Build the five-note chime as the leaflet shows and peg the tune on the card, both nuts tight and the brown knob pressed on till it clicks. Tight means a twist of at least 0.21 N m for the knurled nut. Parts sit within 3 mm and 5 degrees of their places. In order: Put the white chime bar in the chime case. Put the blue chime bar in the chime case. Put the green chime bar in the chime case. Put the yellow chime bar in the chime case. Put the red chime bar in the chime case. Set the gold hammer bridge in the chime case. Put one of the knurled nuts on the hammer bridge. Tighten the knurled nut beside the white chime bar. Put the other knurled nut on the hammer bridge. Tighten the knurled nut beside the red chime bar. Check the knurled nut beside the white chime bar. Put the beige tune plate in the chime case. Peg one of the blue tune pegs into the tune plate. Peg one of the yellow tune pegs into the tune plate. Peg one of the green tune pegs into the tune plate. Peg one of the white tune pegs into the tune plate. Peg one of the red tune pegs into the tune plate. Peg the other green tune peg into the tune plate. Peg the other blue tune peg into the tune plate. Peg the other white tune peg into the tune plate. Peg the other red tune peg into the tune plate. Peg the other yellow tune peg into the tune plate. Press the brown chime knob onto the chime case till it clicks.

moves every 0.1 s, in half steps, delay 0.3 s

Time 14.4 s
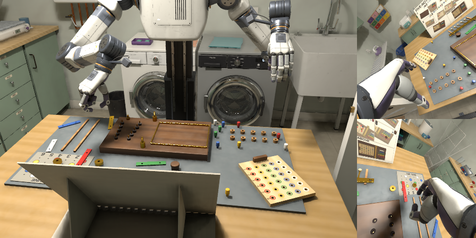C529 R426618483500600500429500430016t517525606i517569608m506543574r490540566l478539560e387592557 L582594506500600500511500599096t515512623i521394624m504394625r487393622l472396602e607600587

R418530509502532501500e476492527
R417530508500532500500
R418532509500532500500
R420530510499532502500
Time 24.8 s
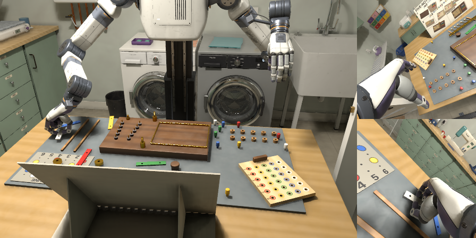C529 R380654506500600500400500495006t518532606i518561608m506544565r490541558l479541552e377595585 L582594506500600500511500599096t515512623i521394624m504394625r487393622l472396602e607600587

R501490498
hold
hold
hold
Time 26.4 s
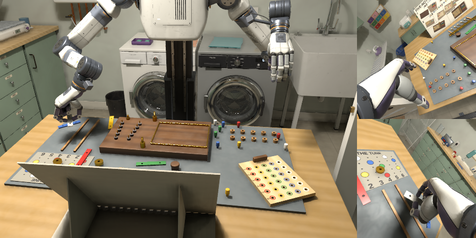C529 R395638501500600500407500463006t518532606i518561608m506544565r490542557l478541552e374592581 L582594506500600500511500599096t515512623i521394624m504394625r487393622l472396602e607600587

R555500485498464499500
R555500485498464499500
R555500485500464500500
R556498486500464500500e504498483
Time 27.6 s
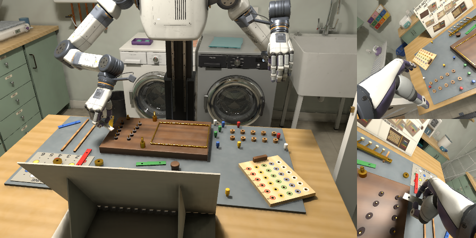C529 R428638492500600500457500410006t517531606i518559607m506544565r490542557l478541552e379594573 L582594506500600500511500599096t515512623i521394624m504394625r487393622l472396602e607600587

R542524493501480498500t500502498i501497499
R532524493500486500500
R522518493500492500500
R514514498500494500500
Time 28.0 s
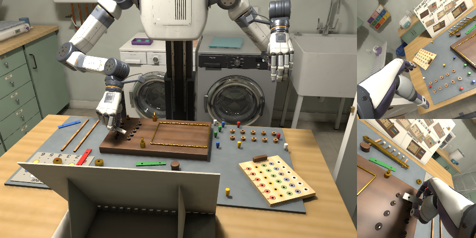C529 R441641489500600500480500402006t517531606i518559607m506544565r490542557l478541552e382595569 L582594506500600500511500599096t515512623i521394624m504394625r487393622l472396602e607600587

R508506499
hold
hold
R500500500
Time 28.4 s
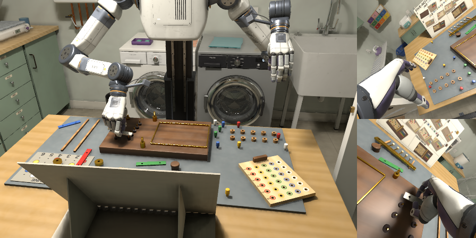C529 R444644488500600501486501401006t517532606i519560607m506544565r490542557l478541552e385597568 L582594506500600500511500599096t515512623i521394624m504394625r487393622l472396602e607600587

Re495494497
hold
hold
hold
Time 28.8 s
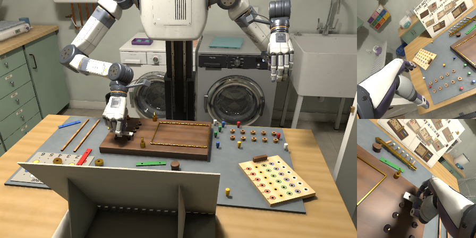C529 R445645488500600500486500401005t517532606i519560607m506544565r490542557l478541552e385597568 L582594506500600500511500599096t515512623i521394624m504394625r487393622l472396602e607600587

hold
R500500500500500497500
R498502499499502492500
R500502497498504486500
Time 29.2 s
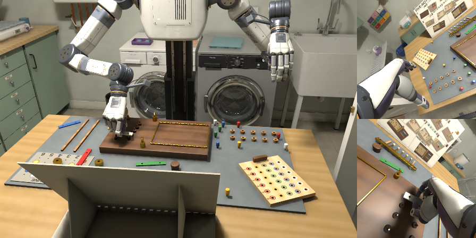C529 R445644488500600500486500401005t517532606i519560607m506544565r490542557l478541552e385597567 L582594506500600500511500599096t515512623i521394624m504394625r487393622l472396602e607600587

R500500497497506483500
R500498497499506484500
R500500497499504487500
R500500497500502490500
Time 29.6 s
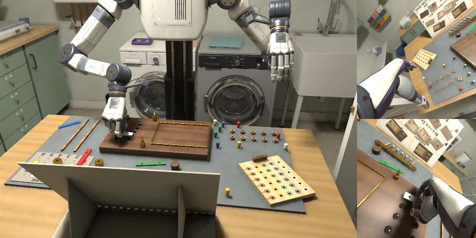C529 R445645488506600499484500401005t517532606i519560607m506544565r490542557l478541552e384597569 L582594506500600500511500599096t515512623i521394624m504394625r487393622l472396602e607600587

R500502497500502493500
R500500500
hold
R500500500498500499500
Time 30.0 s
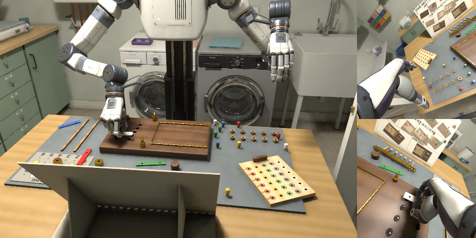C529 R446645487515599498482501402005t517532606i519560607m506544565r490542557l478541552e383596571 L582594506500600500511500599096t515512623i521394624m504394625r487393622l472396602e607600587

hold
hold
hold
hold
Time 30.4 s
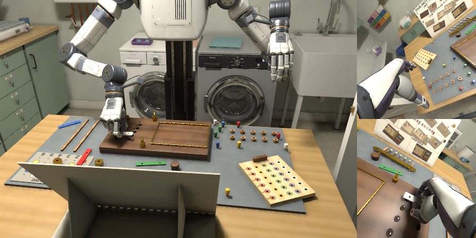C529 R446645487516599498481501402005t517532606i519560607m506544565r490542557l478541552e382596571 L582594506500600500511500599096t515512623i521394624m504394625r487393622l472396602e607600587

R502502501
R502504501
R500506500
R500508500
R499512502
R500512503
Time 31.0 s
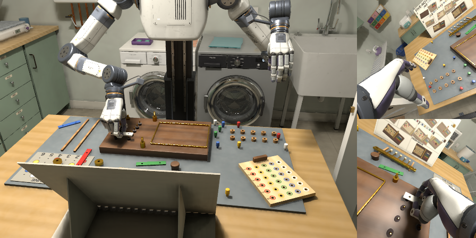C529 R446645487516599498481501402005t517532606i519560607m506544565r490542557l478541552e383597572 L582594506500600500511500599096t515512623i521394624m504394625r487393622l472396602e607600587

R499510502
R500506500
R500504500
R501504498
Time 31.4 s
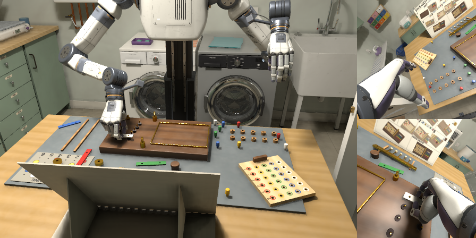C529 R445647487516599498481501402005t517532606i519560607m506544565r490542557l478541552e383597572 L582594506500600500511500599096t515512623i521394624m504394625r487393622l472396602e607600587

hold
hold
hold
Rt500501499i500498499
